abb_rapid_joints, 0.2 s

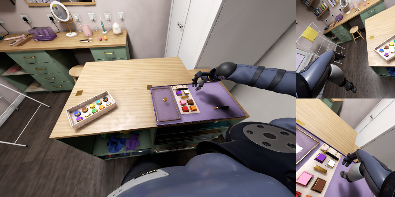R joints 58 101 -72 121 57 -49 54, 428 -478 81, 0 0 -100, 96 -30 0, 19, tips 15 30 124, 24 64 126, 6 64 125, -10 40 65, -21 39 59. L joints 85 96 -47 126 87 -94 44, 380 421 309, 0 0 -100, -97 -26 0, 96, tips 15 12 123, 21 -106 124, 4 -106 125, -13 -107 122, -28 -104 102. Torso joints 687. Camera 120 -28 532, 58 -23 -78, -37 -93 0
T_ROB_R: MoveAbsJ [58.1,100.5,-72.3,121.0,57.3,-49.1,53.6], vmax, fine, tool0;
T_ROB_R: g_MoveTo 19.5;
T_ROB_R: Set_thumb [15.0,29.5,124.4];
T_ROB_R: Set_index [24.2,63.8,125.7];
T_ROB_R: Set_middle [6.2,64.2,125.0];
T_ROB_R: Set_ring [-9.8,40.5,64.6];
T_ROB_R: Set_little [-21.3,39.1,58.6];
T_ROB_L: MoveAbsJ [85.2,95.5,-46.9,126.0,86.6,-94.3,43.7], vmax, fine, tool0;
T_ROB_L: g_MoveTo 96.0;
T_ROB_L: Set_thumb [15.0,12.0,123.1];
T_ROB_L: Set_index [21.1,-105.7,124.2];
T_ROB_L: Set_middle [4.0,-106.2,125.3];
T_ROB_L: Set_ring [-12.6,-106.9,121.5];
T_ROB_L: Set_little [-28.2,-104.4,102.2];
Set_torso [687.1];

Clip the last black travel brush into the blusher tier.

T_ROB_R: MoveAbsJ [60.0,109.1,-77.7,122.0,61.5,-41.9,47.5], vmax, fine, tool0;
T_ROB_R: g_MoveTo 21.2;
T_ROB_R: Set_thumb [15.1,29.3,124.4];
T_ROB_R: Set_index [24.2,64.4,125.7];
T_ROB_R: Set_middle [6.2,64.3,125.0];
T_ROB_R: Set_ring [-9.8,40.4,65.3];
T_ROB_R: Set_little [-21.3,39.1,59.4];
